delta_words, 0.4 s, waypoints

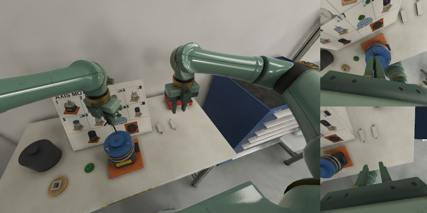R 75 369 343, 0 100 0, 96 0 29, 30. L -191 393 296, 0 100 1, 93 0 -36, 4. Base. Camera 630, 0 72 70, 100 0 0

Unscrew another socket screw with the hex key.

R right 0 L down 4 ccw 8 close 4 B500500500
